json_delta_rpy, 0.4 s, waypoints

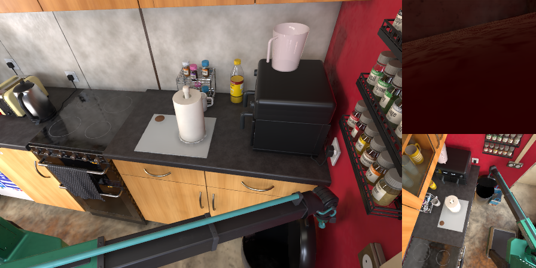R 956 517 849, 21 0 -98, 1 -100 0, 40. Camera 661 49 1752, -22 69 -69, 97 22 -9

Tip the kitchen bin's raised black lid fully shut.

{"arm": {"position": {"x": -29.8, "y": 0.2, "z": -22.8}, "rotation": {"roll": -0.1, "pitch": 0.5, "yaw": 0.0}}}
